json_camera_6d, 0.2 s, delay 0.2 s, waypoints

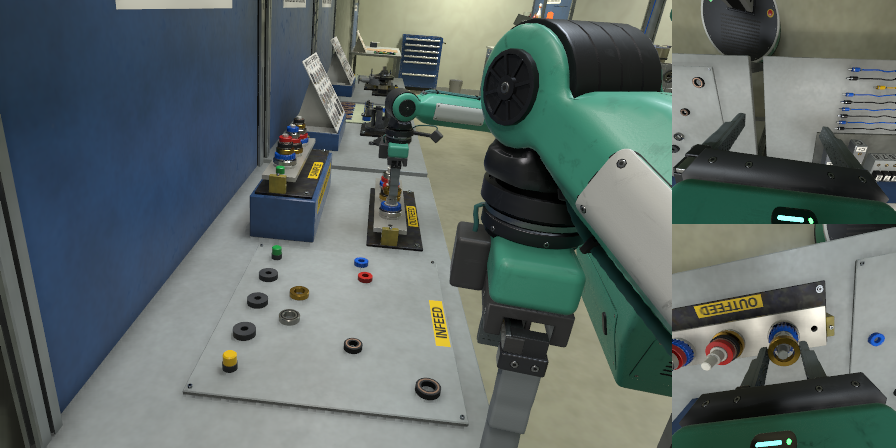R 146 -93 1281, -6 91 40, -8 40 -91, 45. L 117 113 369, -6 91 41, -24 38 -89, 110. Camera 537, 7 -91 -40
{"right": {"position": [0.146, -0.093, 1.281], "rotation": [0.995, 0.084, -0.048, -0.078, 0.396, -0.915], "gripper": 0.045}, "left": {"position": [0.117, 0.113, 0.369], "rotation": [0.970, 0.153, -0.190, -0.235, 0.382, -0.894], "gripper": 0.110}}

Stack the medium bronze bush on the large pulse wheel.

{"right": {"position": [0.144, -0.069, 1.292], "rotation": [0.994, 0.093, -0.049, -0.082, 0.399, -0.913], "gripper": 0.035}, "left": {"position": [0.117, 0.113, 0.369], "rotation": [0.970, 0.153, -0.190, -0.235, 0.375, -0.897], "gripper": 0.110}}
